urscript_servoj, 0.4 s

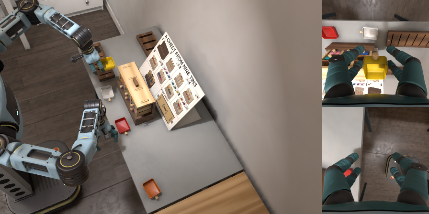R joints 110 46 -120 117 87 -86 -118, 422 -228 111, 4 -30 -95, -99 -13 0, 69, tips 19 -42 131, 19 42 131, -19 42 131, -19 -42 131. L joints 100 35 -88 99 89 -92 -25, 506 109 226, 19 0 -98, -2 100 0, 45, tips 19 31 131, 19 -30 131, -19 -34 131, -19 34 131. Torso joints 656. Base. Camera 338 -778 1352, 27 43 -86, 91 -41 8
servoj([1.9195, 0.7954, -2.0921, 2.0482, 1.5102, -1.4972, -2.0632]) # right
rq_move(98) # right
set_thumb([0.019, -0.042, 0.131]) # right
set_index([0.019, 0.042, 0.131]) # right
set_middle([-0.019, 0.042, 0.131]) # right
set_ring([-0.019, -0.042, 0.131]) # right
servoj([1.7438, 0.6094, -1.5357, 1.7321, 1.5545, -1.5985, -0.4315]) # left
rq_move(153) # left
set_thumb([0.019, 0.031, 0.131]) # left
set_index([0.019, -0.030, 0.131]) # left
set_middle([-0.019, -0.034, 0.131]) # left
set_ring([-0.019, 0.034, 0.131]) # left
set_torso([0.656])
set_base([0.000, 0.000, 0.0000])

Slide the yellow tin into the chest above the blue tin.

rq_move(97) # right
set_thumb([0.019, -0.043, 0.131]) # right
servoj([1.6165, 0.4955, -1.6069, 1.7208, 1.4166, -1.4719, -0.3328]) # left
rq_move(152) # left
set_index([0.019, -0.031, 0.131]) # left
set_middle([-0.019, 0.008, 0.115]) # left
set_ring([-0.019, -0.008, 0.115]) # left
